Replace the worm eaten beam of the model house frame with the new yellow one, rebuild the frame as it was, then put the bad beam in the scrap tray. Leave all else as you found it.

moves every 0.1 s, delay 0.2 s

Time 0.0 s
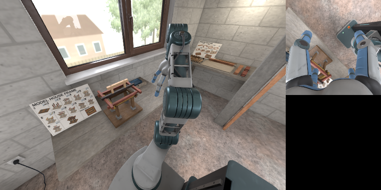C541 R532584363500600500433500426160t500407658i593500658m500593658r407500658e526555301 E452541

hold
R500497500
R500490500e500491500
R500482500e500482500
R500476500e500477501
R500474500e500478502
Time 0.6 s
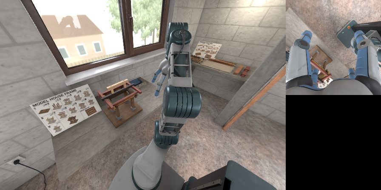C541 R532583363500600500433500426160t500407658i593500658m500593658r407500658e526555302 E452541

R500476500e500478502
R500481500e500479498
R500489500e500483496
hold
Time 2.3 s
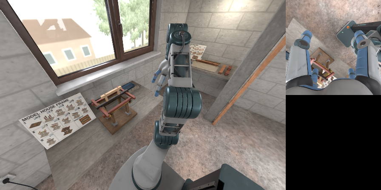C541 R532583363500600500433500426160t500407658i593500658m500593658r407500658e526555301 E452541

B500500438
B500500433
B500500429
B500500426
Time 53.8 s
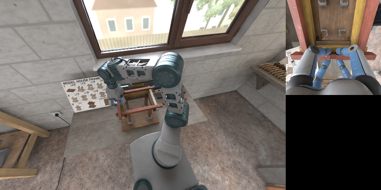C552 R456640343500600500448500415032t500476658i523500658m500527658r473500658e520555317 E486552

Rt500504498i494500497m500492497r508500497
Rt500507497i490500495m500487495r513500495
Rt500507497i489500495m500487495r513500495
R500499500i489500495m500489496r511500496
R500497501t500506497
R500496501
R499496500
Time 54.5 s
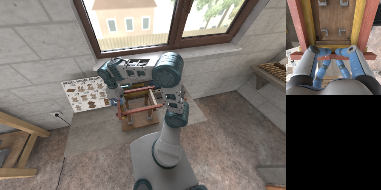C552 R456640343500600500448500415027t500478657i521500657m500524657r476500657e520555317 E486552

R499494500
R499492500
R500490500
R501489500
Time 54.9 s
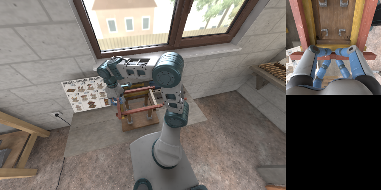C552 R455638344500600500448500415027t500479656i521500657m500524657r476500657e520554317 E486552

R500489500
R501490501
R508490503
R517491505i489499495m501490496r510499496
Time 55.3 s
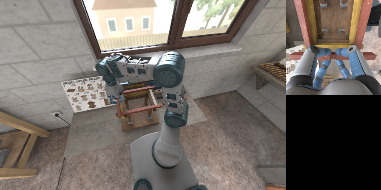C552 R455633344500600500448500415027t500479656i521500657m500524657r476500657e521554317 E486552

R527494507i489499495m501490496r510499496
R532496507i489499495m501490496r510499496
R534498508i489499495m502490496r510499496
R534499508t500505498i489499495m502490496r510499496
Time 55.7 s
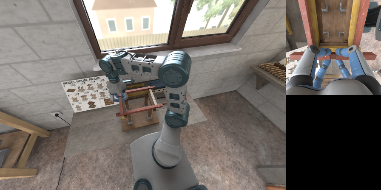C552 R464630346500600500448500415027t500479656i521500657m500524657r476500657e530552315 E486552

R533501508i489499495m502490496r510499496
R533501509i489499495m502490496r510499496
R534499509i489499495m502490496r510499496
R536498508i489499495m502490496r510499496
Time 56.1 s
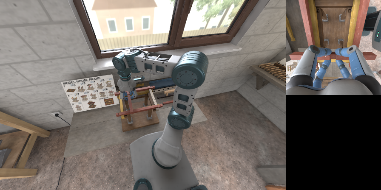C552 R478630349500600500448500415027t500478656i521500657m500524657r476500657e540551312 E486552

R536499509i489499495m502490496r510499496
R536500510500501499500i489499495m502490496r510499496
R536499509500503499500i489499495m502490496r510499496
R536498507500506500500i489499495m502490496r510499496
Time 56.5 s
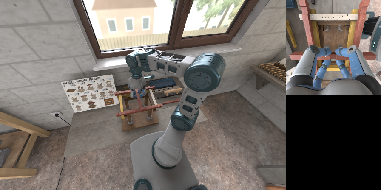C552 R493630353500600500448500415027t500478656i521500657m500524657r476500657e548550307 E486552

R536498505500511500500i489499495m502490496r510499496
R535498506500516500500i489499495m502490496r510499496
R535499507500518499500i489499494m502490495r510499496
R535500507500517499500i488499494m502490495r510499496
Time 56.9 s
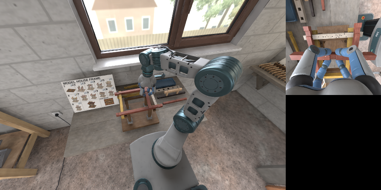C552 R508629356500600500438500422027t500478656i521500657m500524657r476500657e556550302 E486552

R535501508500517499500i489499495m502490496r509499496
R535501508500517500500i490499495m502490496r509499496
R535501509500518500500i490498495m503491496r509498496e510498495
R536501510500518500500i490498495m503490496r509498496
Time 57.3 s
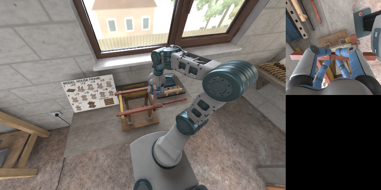C552 R523629359500600500420500440027t500478656i521500657m500524657r476500657e560550298 E486552

R537500509500517500500i489498495m503490496r509498496
R536500509500517499500i489498495m503490496r509498496
R535500508500517499500i489498495m503491496r509498496
R536500508501517500500i489498495m503491496r509498496
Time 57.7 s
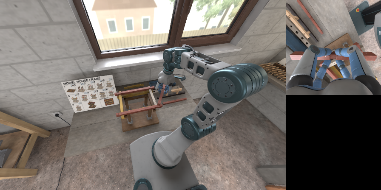C552 R539630363500600500407500462027t500478656i521500656m500524657r476500657e563550296 E486552

R535500509501517500500i489498495m503491496r509498496
R534500509500517499500i489498495m503491496r509498496
R534501510500518499500i489498495m503491496r509498496
R536502509500518500500i489498495m503491496r509498496
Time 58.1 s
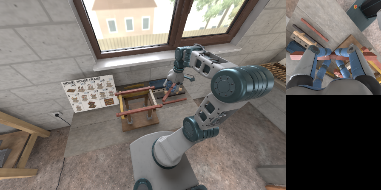C552 R554630366500600500401500487027t500478656i521500656m500524657r476500657e565550297 E486552

R537501509500517500500i489498495m503491496r509498496
R537503508500517499500i489498495m503491496r509498496
R533507508501517499500i489498495m503491496r509498496
R529513507501517500500i489498495m503491496r509498496
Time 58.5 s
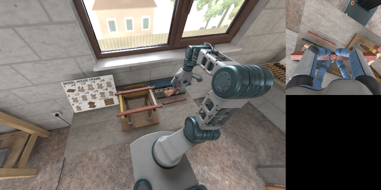C552 R569631370500600500401500513027t500478656i521500656m500524657r476500657e567551300 E486552

R525521506500517500500i489498495m503491496r509498496
R520527505500517499500i489498495m503491496r509498496
R513532503500516499500i489498495m503491496r509498496
R509534501501514499500i489498495m503491496r509498496e507507511
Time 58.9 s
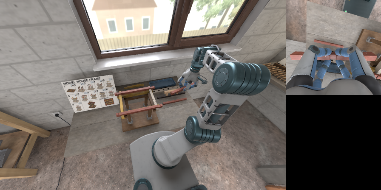C552 R581638373500600499407500537027t500478656i521500656m500524657r476500657e570553306 E486552

R505536500501509500500t501506497i489498495m503491496r509498496
R502535498i489498495m503491496r509498496
R498535499i489498495m503491496r509498496
R497535499i489498495m504491496r509498496
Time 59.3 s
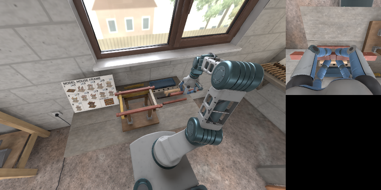C552 R584653373500600500415500553026t500479656i521500656m500524657r476500657e573555311 E486552

R499534500i489498495m504491496r509498496
R500534502i489498495m504491496r509498496
R500535502i489498495m504491496r508498496
R500535500i489498495m504491496r508498496
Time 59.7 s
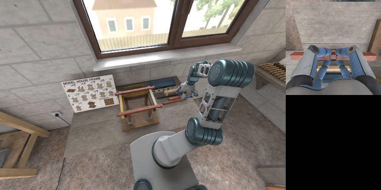C552 R584668373500600500415500552026t500479656i521500656m500524657r476500657e574559318 E486552

R501532499i489498495m504491496r508498496
R501528500i489498495m504491496r509498497
R501526500t501505498i489498495m504491496r508498497
R501523500t501505498i489498495m504491496r508498497
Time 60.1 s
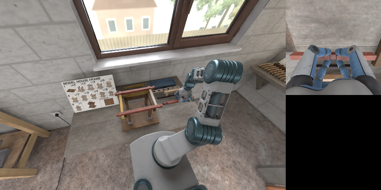C552 R584682373500600500415500552026t500479656i521500656m500524657r476500656e575565326 E486552

R501514500i489498495m504491496r509498496
Ri489498495m504491496r509498496
Rt501506498i489498495m504491496r508497497
Rt501506498i490497495m504491496r508497497
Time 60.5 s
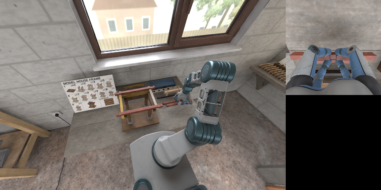C552 R585690374500600500415500552026t500479656i521500656m500524657r476500656e576568330 E486552

Rt501506498i490497495m504491496r508497497
R500504500i489497495m504492496r509497496
R499513500i490497495m504492496r509497496
R499518501i490497495m504491496r509497496
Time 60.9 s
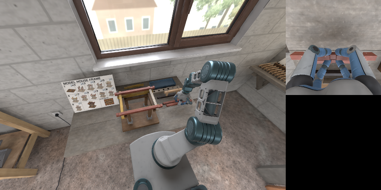C552 R585691374500600500415500552026t500479656i521500656m500524657r476500657e576568331 E486552

R499518500t501506497i489497495m504491496r509497496
R500515499i490497496m504492497r508497497
R499513499i490497496m504492497r508497497e502510504
R499510500t501505498i489497496m504492497r509497497
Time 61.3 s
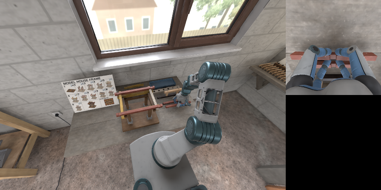C552 R584698373500600500415500552026t500479656i521500656m500524656r476500656e577572335 E486552

R500508499t501505498i489497495m504491497r509497497
R500506500t501506498i489497495m504491497r509497497
R500504500i490497495m504491496r509497496
R500502500i490497495m504492496r509497496
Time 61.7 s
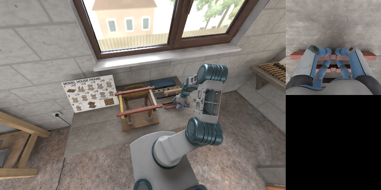C552 R584703373500600500415500552026t500479656i521500657m500524657r476500657e578576336 E486552

Ri489497495m504492496r509497496
Rt501505497i489497495m504492496r509497496
Rt501505498i489497495m504492497r508497496
Rt501505498i489497495m504492497r509497496
Rt500504498i492498496m503494497r506498497
Rt500501499i497499499m501498499r502499499
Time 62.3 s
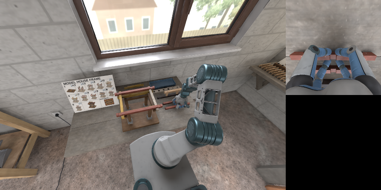C552 R584703373500600500415500552028t500478656i522500657m500525657r475500657e577576337 E486552

Rt500499500i501500500m500501500r499500500
Rt500497500i503500500m500503500r497500500
Rt500495500i505500500m500505500r495500500
Rt500483500i518500500m500516500r484500500
Rt500484500i518500500m500516500r484500500
Rt500489501i512500501m500509501r491500501
Rt500497501
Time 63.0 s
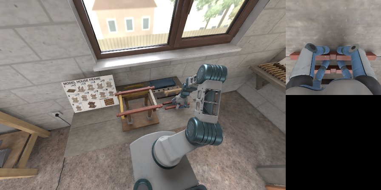C552 R584703373500600500415500552056t500463657i536500657m500538657r462500657e578576337 E486552

hold
Rm500499500
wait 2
R500495500
R500489500
R499481501
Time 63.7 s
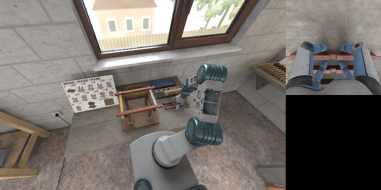C552 R584703373500600500415500552061t500460658i540500658m500540658r460500658e577576336 E486552

R499474501
R500464500
R499456498
R495450498
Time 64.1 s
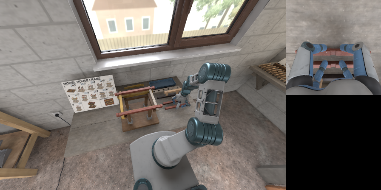C552 R584694374500600501415500552061t500460658i540500658m500540658r460500658e576569330 E486552

R490448499
R485448501
R481450502
R476453501
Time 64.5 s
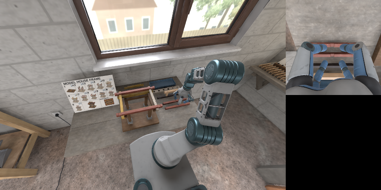C552 R581673373500600501415500552061t500460658i540500658m500540658r460500658e572558318 E486552

R472456500
R469455500
R467454501
R464457500e491497487
